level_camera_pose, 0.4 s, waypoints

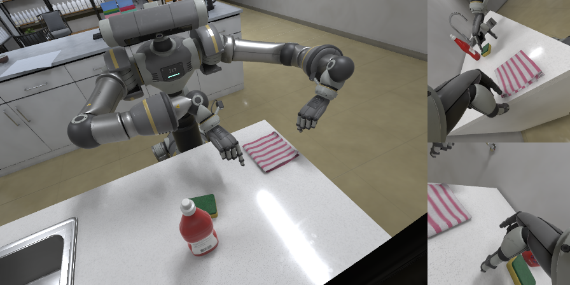R -16 501 454, 7 99 -9, 66 -11 -74, 55, tips 12 -7 104, 13 85 105, 5 36 63, -8 34 55, -18 33 50. L 240 504 561, 0 100 0, 84 0 55, 12, tips 13 -22 104, 13 -57 106, 6 -36 62, -8 -33 56, -18 -33 50. Camera 1502, -10 68 72, 99 15 0
R496625364507599491566489426055t500500500i500500500m500500500r500500500l500500500 L560626390500600500584500555012t500500500i500500500m500500500r500500500l500500500

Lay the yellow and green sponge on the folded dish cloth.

R474627343503599485527484405055l501500499
